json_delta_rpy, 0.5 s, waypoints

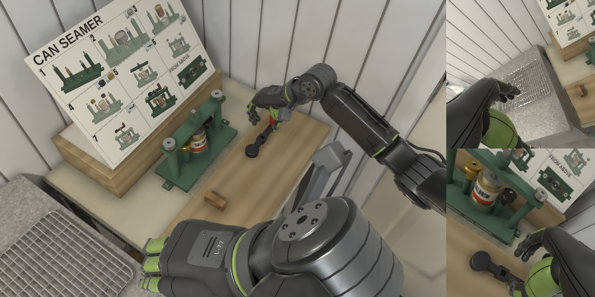R 436 -559 86, 0 0 -100, 98 -22 0, 36, tips 15 21 124, 24 73 125, 6 73 125, -10 40 66, -21 39 59. L 357 -56 397, 0 0 -100, -100 0 0, 96, tips 15 12 123, 21 -106 124, 4 -106 125, -13 -107 122, -28 -104 102. Base. Camera 285 63 825, 24 -55 -80, -92 -39 -1

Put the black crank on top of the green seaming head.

{"right": {"position": {"x": 0.1, "y": 0.4, "z": -6.7}, "rotation": {"roll": 0.0, "pitch": -0.1, "yaw": 0.2}, "thumb": {"thumb_x": 0.1, "thumb_y": 1.1, "thumb_z": 0.0}, "index": {"index_x": 0.0, "index_y": -1.0, "index_z": 0.0}, "middle": {"middle_x": 0.0, "middle_y": -1.1, "middle_z": 0.0}, "ring": {"ring_x": 0.0, "ring_y": 0.0, "ring_z": -0.1}, "little": {"little_x": 0.2, "little_y": 0.0, "little_z": -0.1}}, "left": {"position": {"x": -0.2, "y": 0.1, "z": 0.1}, "rotation": {"roll": 0.0, "pitch": -0.1, "yaw": 0.0}}}
